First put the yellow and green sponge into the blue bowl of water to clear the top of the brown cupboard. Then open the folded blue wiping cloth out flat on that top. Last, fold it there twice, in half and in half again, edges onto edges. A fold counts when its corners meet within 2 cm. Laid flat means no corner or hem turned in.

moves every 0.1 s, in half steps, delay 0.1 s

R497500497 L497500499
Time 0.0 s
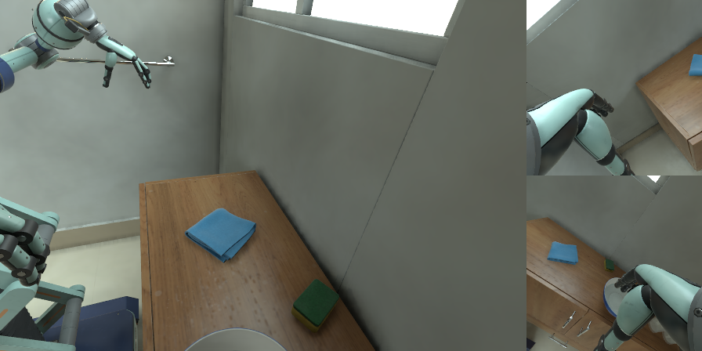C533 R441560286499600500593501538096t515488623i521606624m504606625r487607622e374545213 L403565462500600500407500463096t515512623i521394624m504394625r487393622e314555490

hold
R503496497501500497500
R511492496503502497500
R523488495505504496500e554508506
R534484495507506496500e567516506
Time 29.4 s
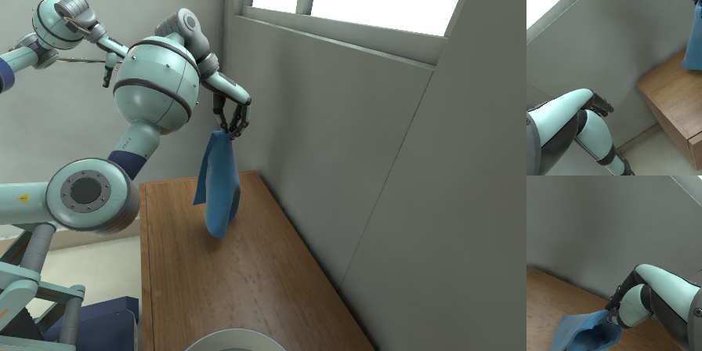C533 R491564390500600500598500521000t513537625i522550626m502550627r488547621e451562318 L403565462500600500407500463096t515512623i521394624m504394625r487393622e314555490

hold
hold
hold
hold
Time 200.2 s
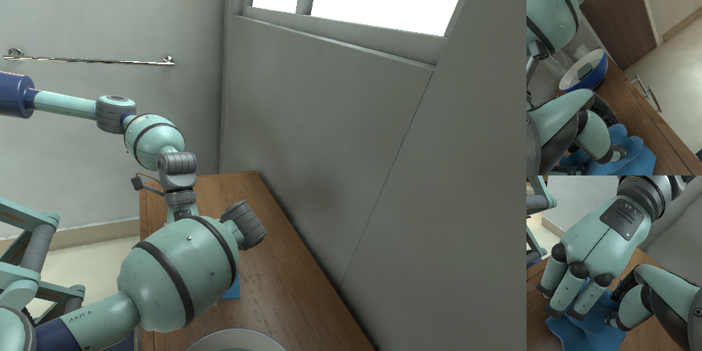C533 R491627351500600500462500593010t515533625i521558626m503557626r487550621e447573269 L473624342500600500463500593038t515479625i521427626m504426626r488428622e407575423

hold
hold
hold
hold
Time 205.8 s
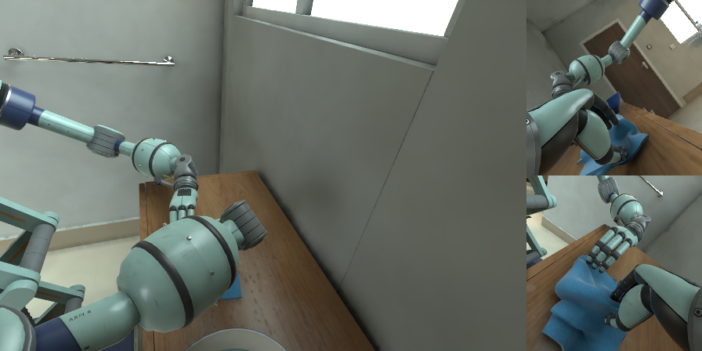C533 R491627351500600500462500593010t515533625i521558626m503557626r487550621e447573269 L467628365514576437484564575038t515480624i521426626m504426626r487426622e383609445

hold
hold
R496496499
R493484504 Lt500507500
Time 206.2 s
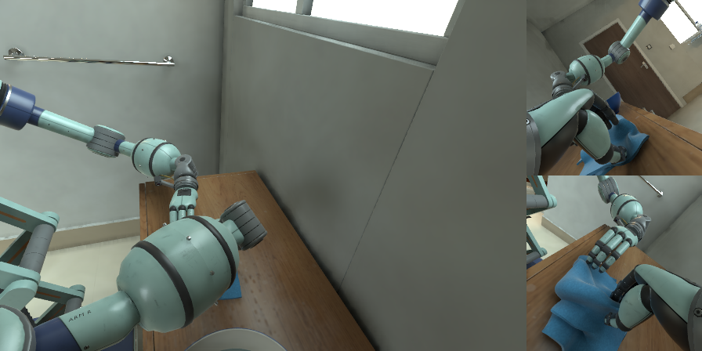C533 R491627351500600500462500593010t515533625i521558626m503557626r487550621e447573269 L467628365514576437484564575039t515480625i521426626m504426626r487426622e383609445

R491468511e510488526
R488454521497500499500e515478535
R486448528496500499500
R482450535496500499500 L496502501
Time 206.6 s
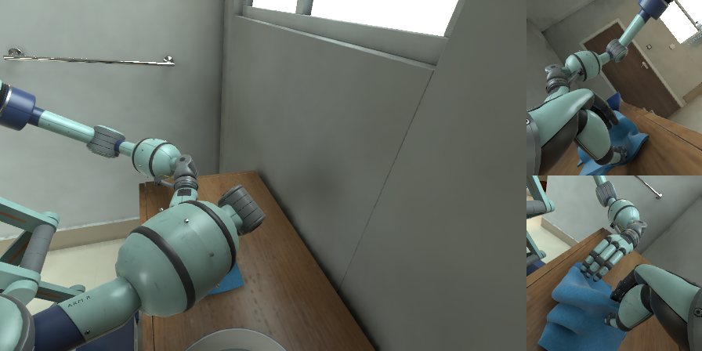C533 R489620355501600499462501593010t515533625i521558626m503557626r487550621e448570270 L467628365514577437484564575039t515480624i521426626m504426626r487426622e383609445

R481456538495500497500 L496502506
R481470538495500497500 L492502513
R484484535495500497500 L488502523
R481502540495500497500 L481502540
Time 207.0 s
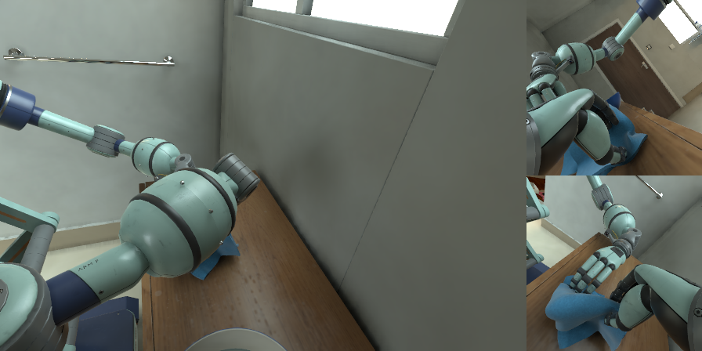C533 R486613362502600495462505592010t515533625i521558626m503557626r487550621e450566275 L466628367514576437484564575039t515480624i521426626m504426626r487426622e382609446

R479518547495500497500 L475502554
R474530555493500498500e513508565 L470502571e478496530
R472536557493500498500e511510568 L465502581e474494536
R475536559495500497500e508516571 L464500585e471494534
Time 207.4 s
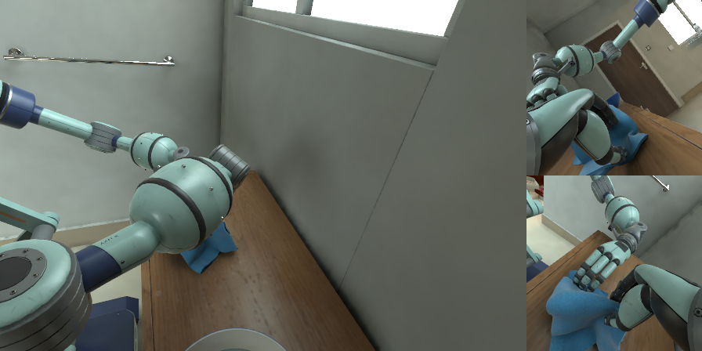C533 R482617372503599490462510592010t515533625i521558626m503557626r487550621e452566283 L461628379514577437484564575039t515480624i521426626m504426626r487426622e376609453

R474540557495500497500e506522570 L465502581e473498528
R475538552495500497500e503520568 L467502574e478496524
R477534547495500497500 L471502566501502502500t500506501
R481526540495500497500 L475500554
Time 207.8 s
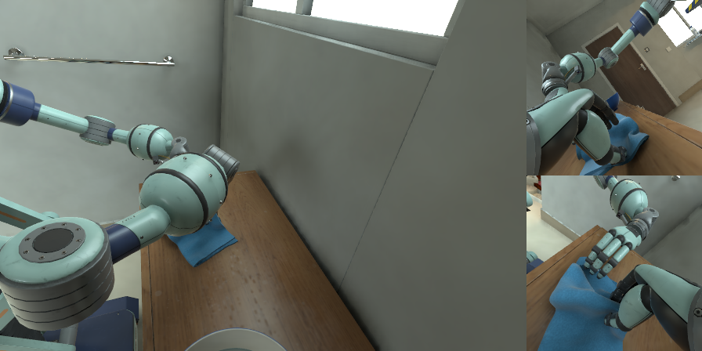C533 R477626384505599487462514592010t515532625i521557626m503557626r487550621e453568293 L455628395514577437484564575039t515480624i521426626m504426626r487426622e367608462

R484520528495500497500 L481502540
R490510514 L488502521
R495502504499500498500
hold
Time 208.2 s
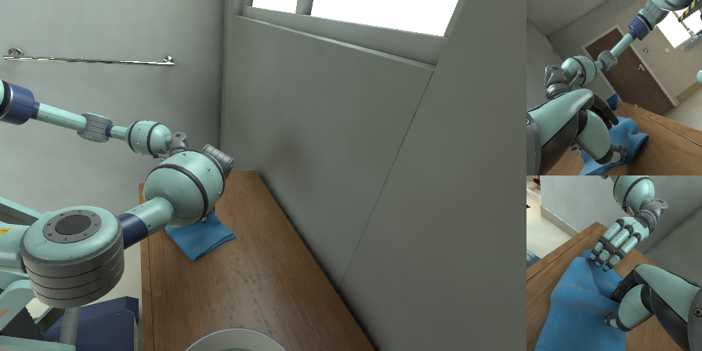C533 R475629389506599484463517591010t515532625i521557626m504557625r487550621e453569300 L452628402514577437484564575039t515480625i521426626m504426626r487426622e363607465

hold
hold
hold
hold
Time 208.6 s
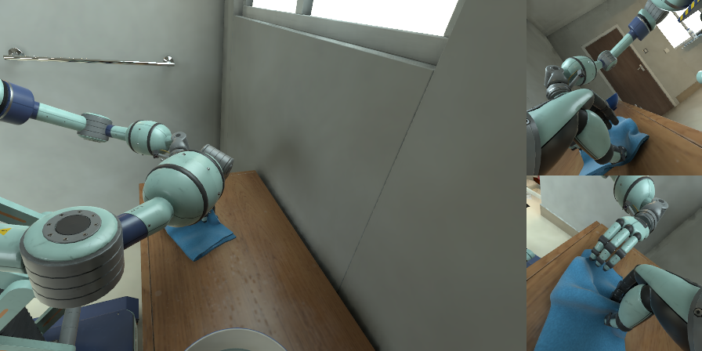C533 R475629389506598484462517591010t515532625i521557626m504557625r487550621e453569300 L452628402514577437484564575039t515480625i521426626m504426626r487426622e363607465

hold
hold
hold
hold
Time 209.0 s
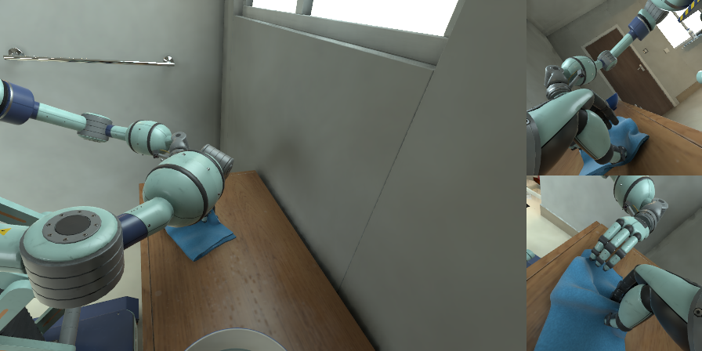C533 R475629389506598484462517591010t515532625i521557626m504557625r487550621e453569300 L452628402514577437484564575039t515480625i521426626m504426626r487426622e363607465

hold
Lt500507500
R497498499
hold
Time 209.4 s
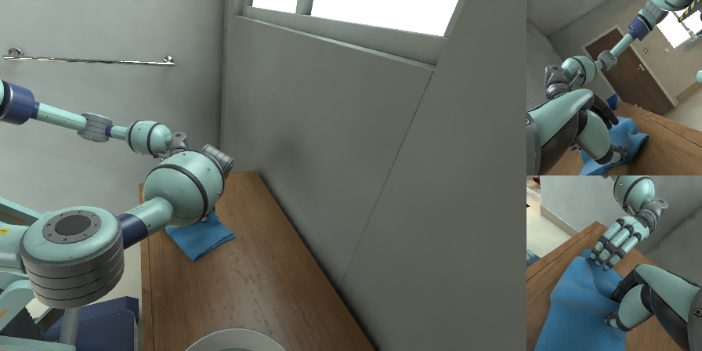C533 R475629389506598484462517591010t515532625i521557626m504557625r487550621e453569300 L452628402514577437484564575039t515480624i521426626m504426626r487426622e363607465

hold
hold
hold
hold
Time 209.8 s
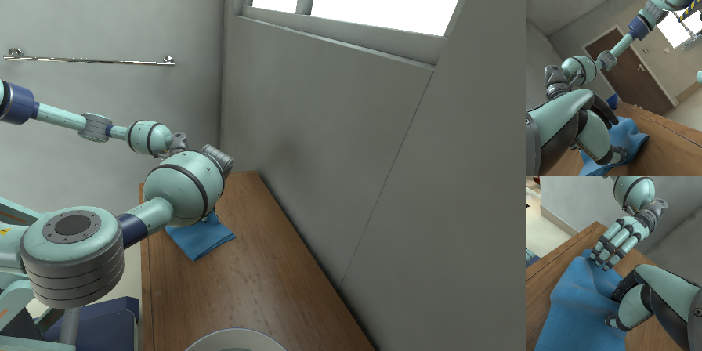C533 R475629389506598484462517591010t515532625i521557626m504557625r487550621e453569300 L452628402514577437484564575039t515480624i521426626m504426626r487426622e363607465

Rt500498500i500504501m500505501r500508502
Rt500483501i500520502m500516502r499525503 Lt500507501
Rt500471500i499528501m500528501r500534502
Rt500472499i499529499m501529499r501532499
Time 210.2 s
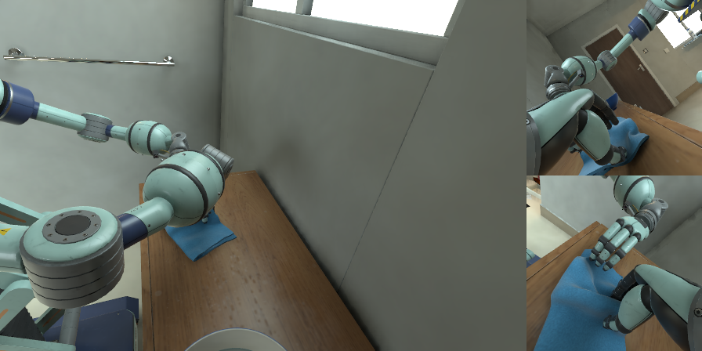C533 R475629389506598484462517591030t515523626i522569627m503567627r486566624e453569300 L452628402514577437484564575039t515480624i521426626m504426626r487426622e363607465

Rt500483498i500518498
Rm500511498r501511498
Ri500503499
hold
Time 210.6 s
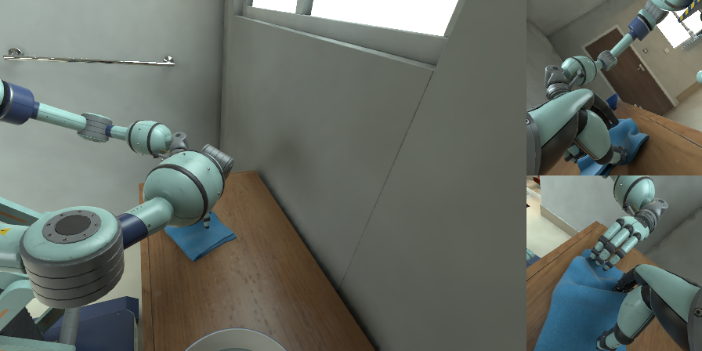C533 R475629389506598484462517591076t515501625i521592626m504592625r488592622e453569300 L452628402514577437484564575039t515480624i521426626m504426626r487426622e363607465

hold
hold
hold
hold
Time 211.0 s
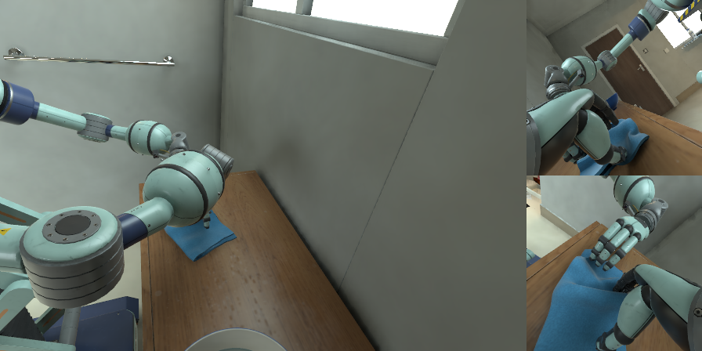C533 R475629389506598484462517591078t515500624i521593625m504594625r488594622e453569300 L452628402514577437484564575039t515480624i521426626m504426626r487426622e363607465

R497488499
R497474499
R498456494509500503500
R501444489519500507500
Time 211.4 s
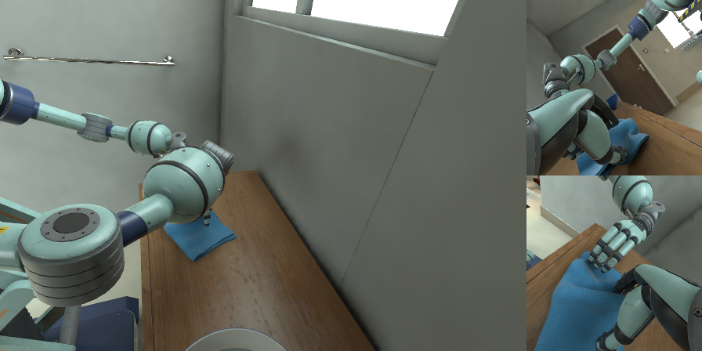C533 R475626389506599484462517591078t515500624i521593625m504594625r488594622e453568300 L452628402514577437484564575039t515480624i521426626m504426626r487426622e363607465

R507446475522500510500
R512458465520502508500e498504469
R510476472512526505500e496494461 Lt500506500
R505490488504556501500e498478467
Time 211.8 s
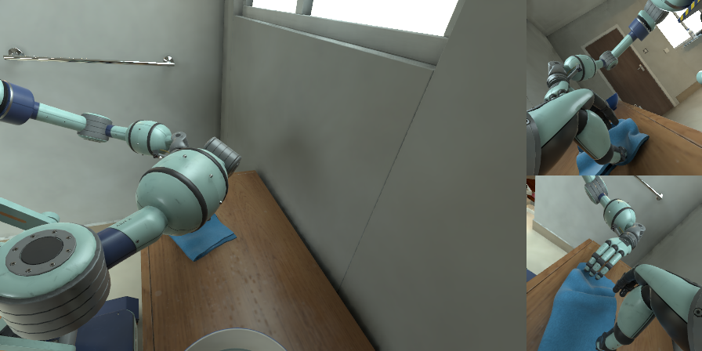C533 R477616385500600499464501593078t515500624i521593625m504594625r488594622e453567291 L452628402514577437484564575039t515481625i521426626m504426626r487426622e363607465

R499496498502572499500
R497498499500572500500
R496496499500568500500
R496500499500566500500e501494504
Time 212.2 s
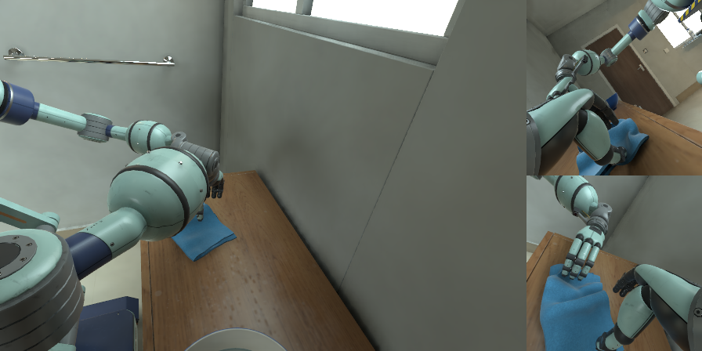C533 R477615384500600500513500599078t515500624i521593625m504594625r488594622e451561281 L452628402514577437484564575039t515481624i521426626m504426626r487426622e364608466

R496500499502568499500e504520511
R496500501502572499500e505544522 Le517504486
R498506494501564502500e503560522 Lt500505501
R505512482500536500500
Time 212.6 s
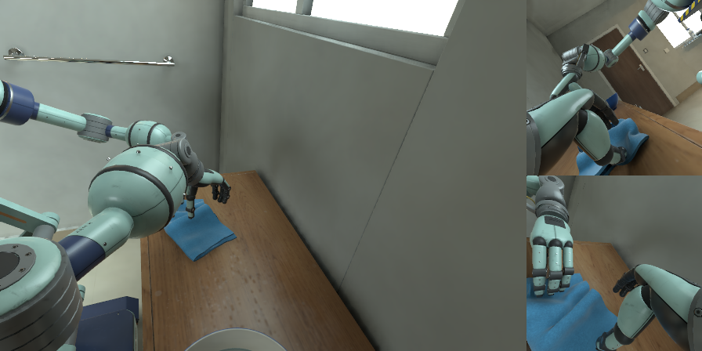C533 R477616384500600500559500581078t515500624i521593625m504594625r488594622e451563281 L452628403514577437484564575039t515481624i521426626m504426626r487426622e363608465

R508530466e494540489
R512540454e490532470
R512548452502498499500
R509550463
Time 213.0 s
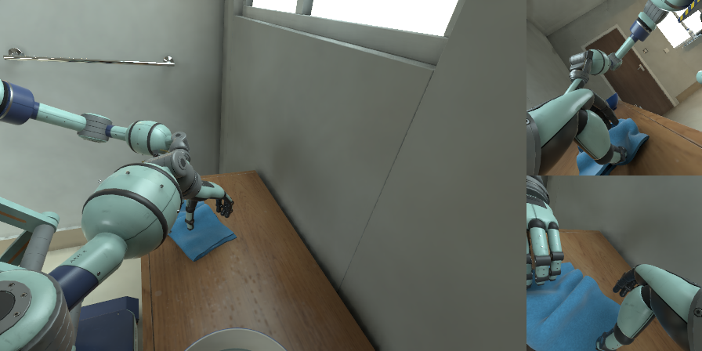C533 R480622377500600500567500574078t515500624i521593625m504594625r488594622e450570277 L452628403514577437484564575039t515480625i521426626m504426626r487426622e363608465

R504546480
R501538491
R499528498
R496520501
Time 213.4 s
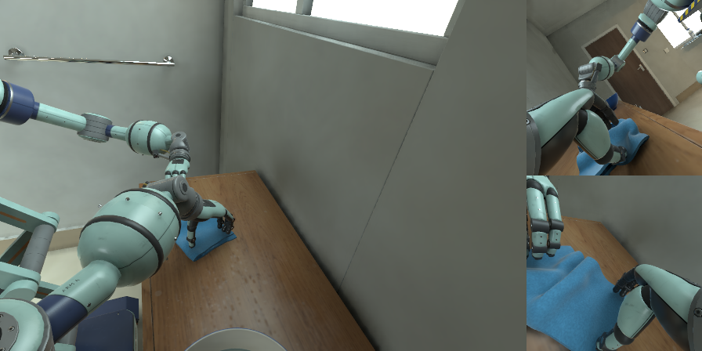C533 R481631373500600501566499575078t515500624i521593625m504594625r488594622e448575272 L452628403514577437484564575039t515480625i521426626m504426626r487426622e363608465

R496516499
Lt500505500
hold
hold
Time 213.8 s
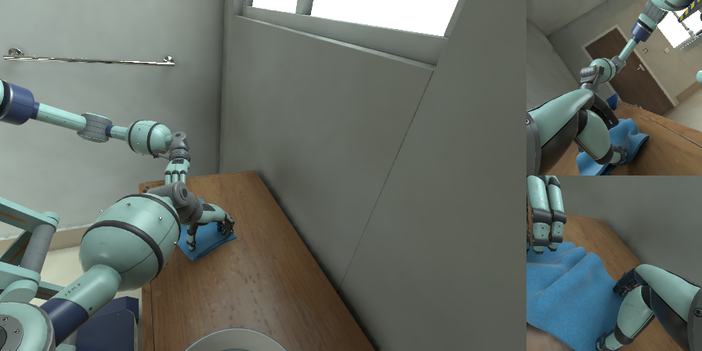C533 R481634373501600501566499575078t515501624i521593625m504594625r488594622e448577272 L452628403514577437484564575039t515480624i521426626m504426626r487426622e363608465

Rm501499501
hold
hold
hold
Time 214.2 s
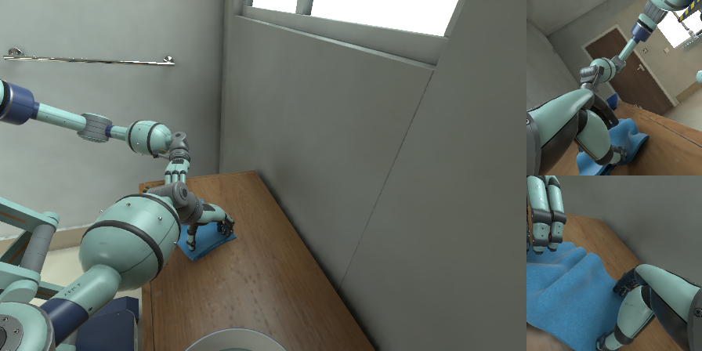C533 R481634373501600501566499575078t515500624i521593625m504594626r488594622e448576272 L452628403514577437484564575039t515480624i521426626m504426626r487426622e363608465

hold
hold
hold
Rt500499500
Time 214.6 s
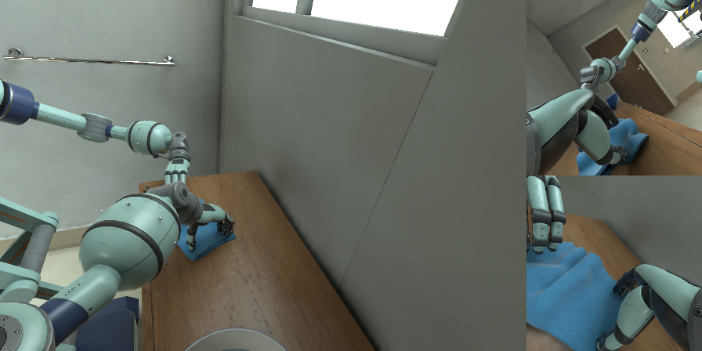C533 R481634373501600501566499575078t515500624i521593625m504593626r488594622e448576272 L452628403514577437484564575039t515480624i521426626m504426626r487426622e363608465

Ri501500501 Lt500504501
Rm500499500
hold
hold
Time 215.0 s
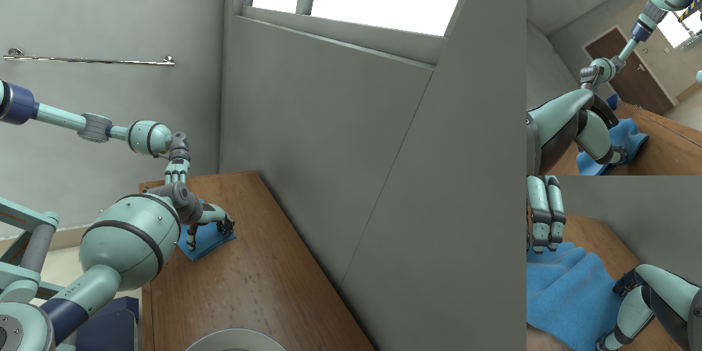C533 R481634373501600501566499575078t515500624i522593626m504593626r488594622e448576272 L452628403514577437484564575039t515480625i521426626m504426626r487426622e363608465

Rm500500499
Ri500501499
Rt499500500
Rm499499500 Lt500505500
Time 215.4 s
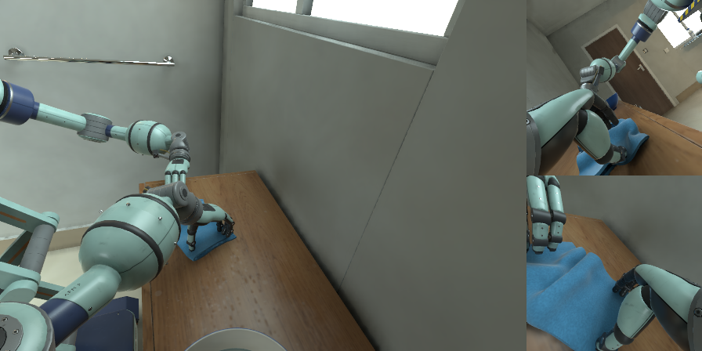C533 R481634373501600501566499575078t515500624i521593626m504594625r488594622e448576272 L452628403514577437484564575039t515480625i521426626m504426626r487426622e363608465

Ri499500500
hold
Rm500499501
hold
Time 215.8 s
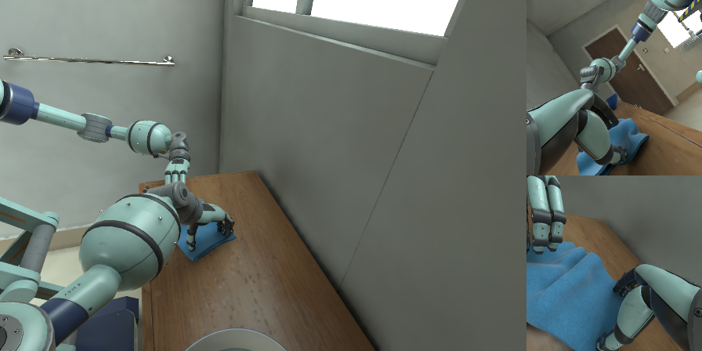C533 R481634373500600501566499575078t515500624i521593625m503593625r488594622e448576272 L452628403514577437484564575039t515480624i521426626m504426626r487426622e363608465

hold
hold
hold
hold
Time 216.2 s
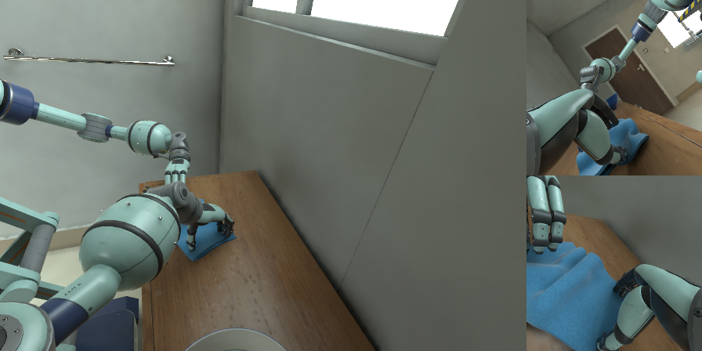C533 R481634373501600501566499575078t515500624i521593625m504593625r488594622e448576272 L452628403514577437484564575039t515480624i521426626m504426626r487426622e363608465

hold
Ri501500500m501500500
Rt501500500
hold
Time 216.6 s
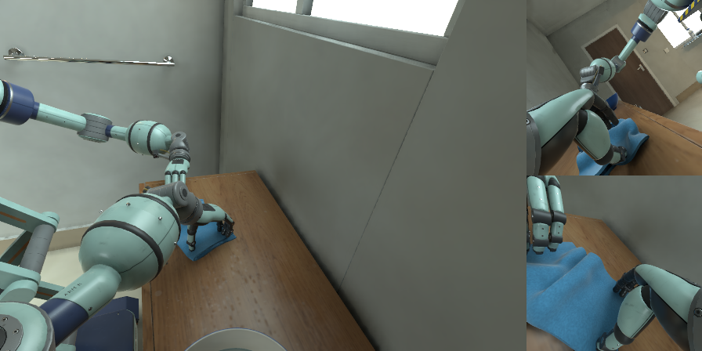C533 R481634373501600501566499575078t515500624i521593625m504593625r488594622e448576272 L452628403514577437484564575039t515480624i521426626m504426626r487426622e363608465

hold
hold
hold
hold
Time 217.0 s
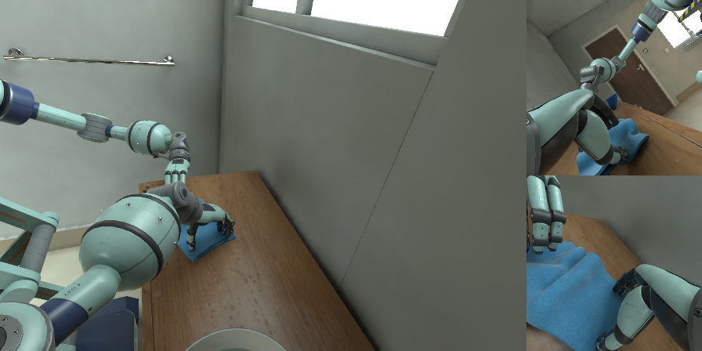C533 R481634373501600501566499575078t515500624i521593625m504593625r488594622e448576272 L452628403514577437484564575039t515480624i521426626m504426626r487426622e363608465

Rt499500500i499500500
hold
hold
hold
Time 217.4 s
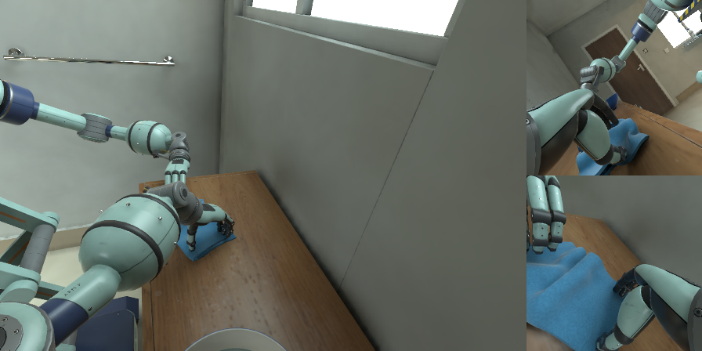C533 R481634373501600501566499575078t515500624i521593625m504593625r488594622e448576272 L452628403514577437484564575039t515480624i521426626m504426626r487426622e363608465

Lt500504501
hold
Rm500499500
Lt500504500
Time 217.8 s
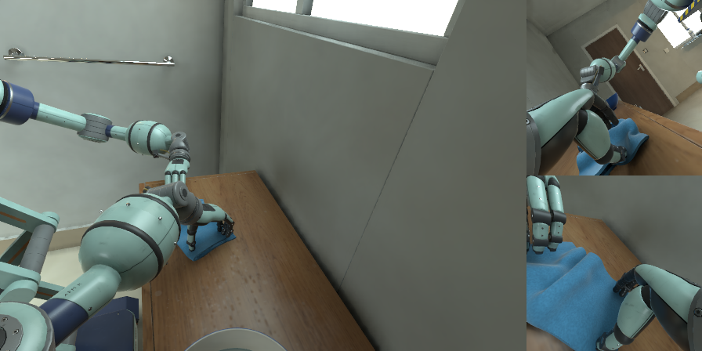C533 R481634373501600501566499575078t515500624i521593625m504593625r488594622e448576272 L452628403514577437484564575038t515480625i521426626m504426626r487426622e363608465

hold
hold
Ri501500500
hold
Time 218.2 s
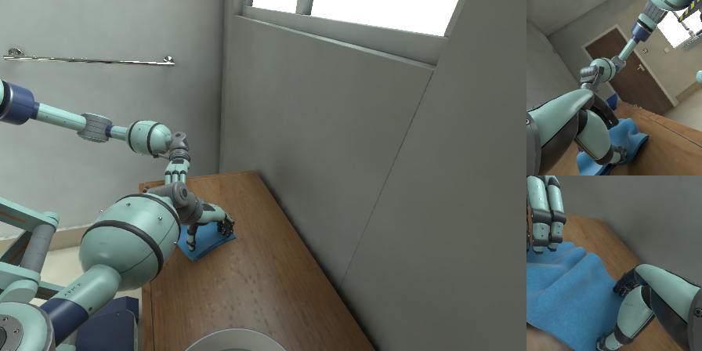C533 R481634373501600501566499575078t515500624i521593625m504593625r488594622e448576272 L452628403514577437484564575038t515480624i521426626m504426626r487426622e363608465

R497500499500502500500
R495500491500508500500m499500500
R491502480500516500500
R491502471500520500500t501500500
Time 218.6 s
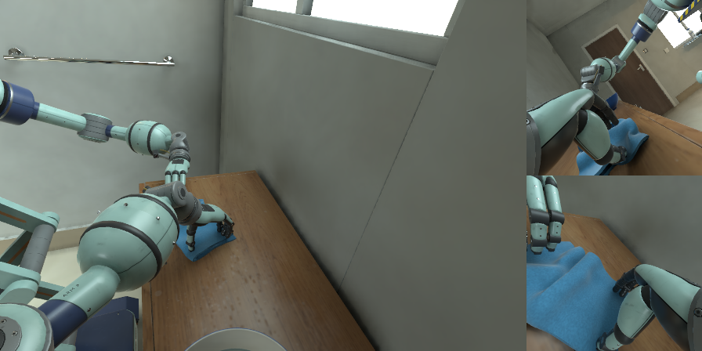C533 R480634372501600501569499572078t515501624i522593625m504593625r488594622e447577272 L452628403514577437484564575038t515480624i521426626m504426626r487426622e363608465

R489502472500520500500i499500500 Lt500505501
R489502472500520500500
R490502474498520501500t500499500
R491502471498522501500i500499500m500499500
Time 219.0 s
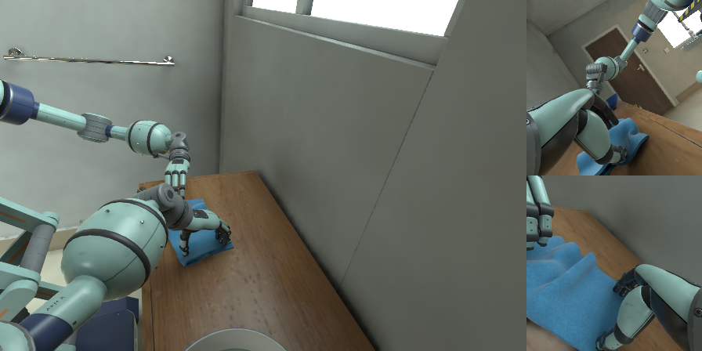C533 R479634366501600501579499561078t515501624i521594625m503594625r488594622e446578268 L452628403514577437484564575038t515480625i521426626m504426626r487426622e363608465

R491502471500522500500m501499500
R491502471500520500500e499500498
R489502472500520500500t500499500
R489500472500522500500 Lt500505500
